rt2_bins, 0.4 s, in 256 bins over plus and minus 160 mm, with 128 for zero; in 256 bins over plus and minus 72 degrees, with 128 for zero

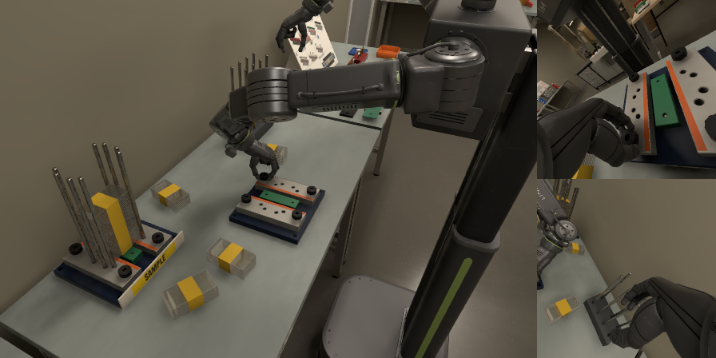R 507 -167 334, 0 0 -100, 92 40 0, 38, tips 13 14 104, 20 65 106, 5 65 105, -8 34 55, -18 32 50. L 467 119 53, -1 -1 -100, 86 51 -1, 20, tips 12 -22 104, 21 -54 105, 5 -56 105, -8 -36 47, -18 -35 43. Base. Camera 103 882 691, 33 -72 -61, -91 -42 1

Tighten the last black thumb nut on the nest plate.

0 128 128 128 128 128 128 135 128 128 128 128 128 128 128 128 128 128 128 128 128 128 128 128 128 128 128 128 128 204 129 142 132 129 121 130 128 120 131 128 128 128 128 128 128 128 128 128
